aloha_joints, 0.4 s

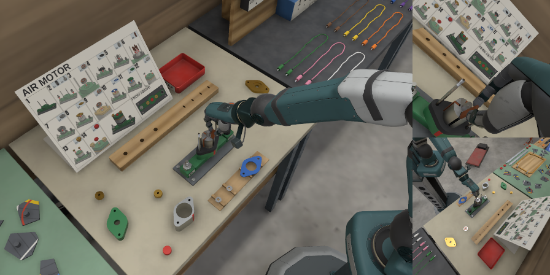R joints 43 16 120 -1 1, 471 -359 153, 11 -9 -99, 72 -68 14, 0, tips 15 36 124, 16 58 125, 7 45 64. Torso joints 630. Base. Camera 514 238 964, -2 -58 -82, -100 3 0
[0.747, 0.275, 2.090, -0.013, 0.011, 0.01, 0.015, 0.036, 0.124, 0.016, 0.058, 0.125, 0.007, 0.045, 0.064, 0.630, 0.000, 0.000, 0.000]

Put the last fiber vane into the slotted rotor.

[0.747, 0.288, 2.085, -0.021, 0.011, 0.00, 0.017, 0.042, 0.123, 0.016, 0.053, 0.124, 0.007, 0.045, 0.064, 0.630, 0.000, 0.000, 0.000]
